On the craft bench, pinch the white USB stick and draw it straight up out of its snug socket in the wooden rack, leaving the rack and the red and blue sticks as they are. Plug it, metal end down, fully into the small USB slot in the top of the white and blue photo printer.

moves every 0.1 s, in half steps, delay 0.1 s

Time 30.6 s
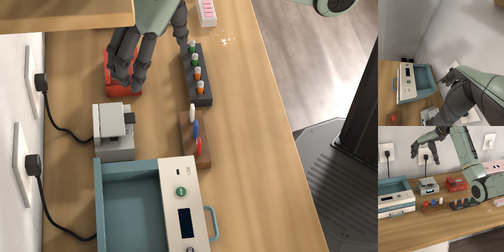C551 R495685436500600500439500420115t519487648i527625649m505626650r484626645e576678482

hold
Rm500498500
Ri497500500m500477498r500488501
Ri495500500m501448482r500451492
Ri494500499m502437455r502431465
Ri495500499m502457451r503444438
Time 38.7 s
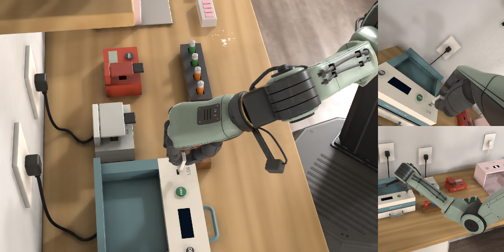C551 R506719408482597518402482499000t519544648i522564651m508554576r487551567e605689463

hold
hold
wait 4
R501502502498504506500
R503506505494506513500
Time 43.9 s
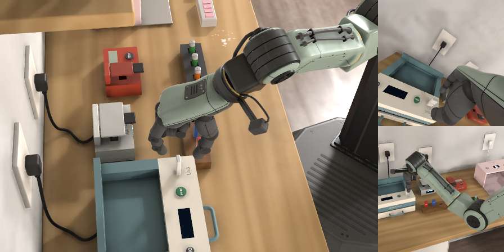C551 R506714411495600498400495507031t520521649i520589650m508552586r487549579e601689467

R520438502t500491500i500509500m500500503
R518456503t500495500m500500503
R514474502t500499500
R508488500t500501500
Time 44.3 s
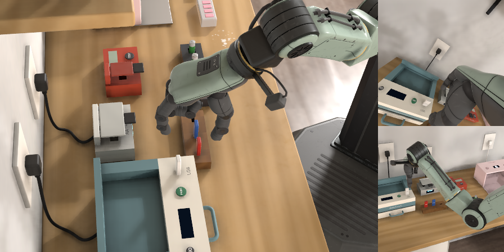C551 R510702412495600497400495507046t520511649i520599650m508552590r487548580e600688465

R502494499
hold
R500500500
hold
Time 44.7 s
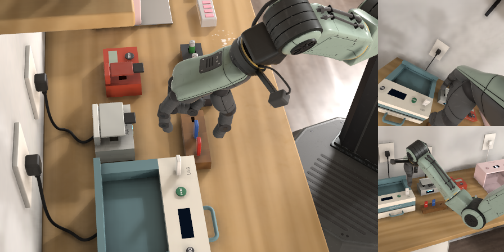C551 R510701411495600498400496507045t520512649i520599650m508552590r487548580e600688465

hold
hold
hold
hold
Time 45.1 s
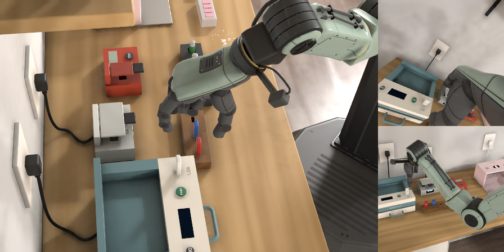C551 R510701412496600498400496507045t520512649i520599650m508552590r487548580e600688465

hold
hold
hold
hold
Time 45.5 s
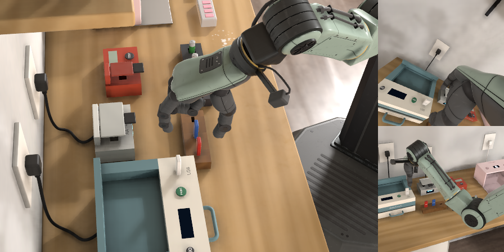C551 R510701412496600498400496507045t520512649i520599650m508552590r487548580e600688465

done
